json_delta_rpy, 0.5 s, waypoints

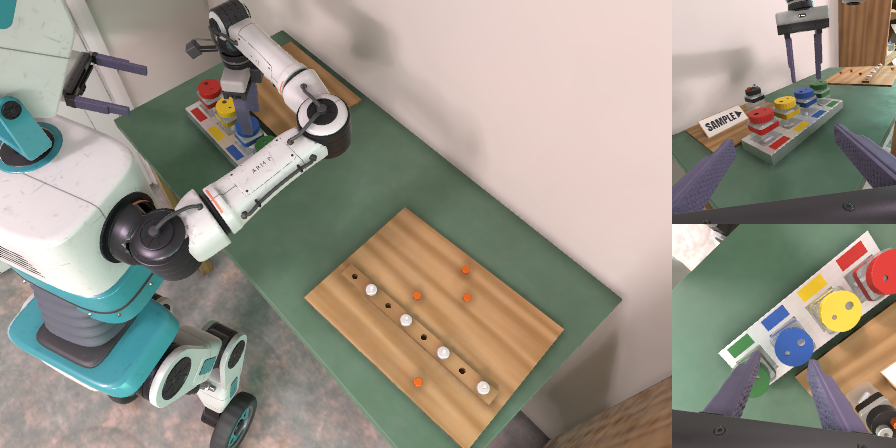R 473 -108 132, 1 0 -100, 95 31 1, 61. L 444 202 118, 33 -92 -21, -94 -33 0, 128. Base. Camera -199 -640 996, 48 23 -84, 43 -90 0

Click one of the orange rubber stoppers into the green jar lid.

{"right": {"position": {"x": -73.8, "y": -171.2, "z": -11.9}, "rotation": {"roll": 0.0, "pitch": 0.5, "yaw": 25.6}, "grip": 0.44}, "left": {"rotation": {"roll": 0.1, "pitch": 0.0, "yaw": 0.0}}}
